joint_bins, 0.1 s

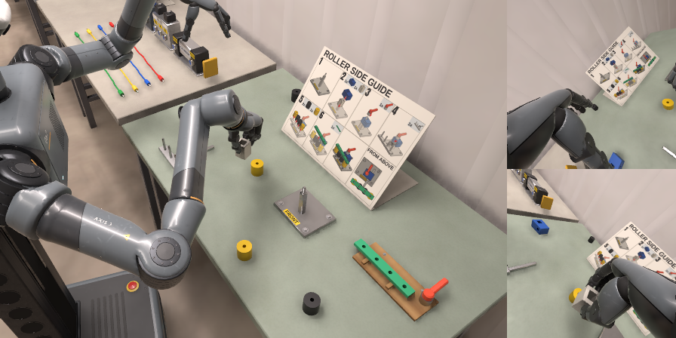R joints 55 45 -48 115 56 -73 32, 569 -6 152, 0 2 -100, 76 65 1, 27, tips 17 25 123, 25 69 125, 6 68 124, -13 42 57. L joints 47 53 -3 120 56 -115 40, 543 270 338, 0 0 -100, -100 0 0, 96, tips 17 13 122, 29 -106 123, 6 -107 125, -18 -107 121. Torso joints 604. Base. Camera 348 -838 892, 21 69 -70, 96 -29 0

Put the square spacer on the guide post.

127 132 133 123 130 128 127 33 128 128 128 128 128 128 128 128 128 128 128 128 128 128 128 128 128 128 128 255 128 128 128 128 128 128 128 128 128 128 128 128 128 128 128 128
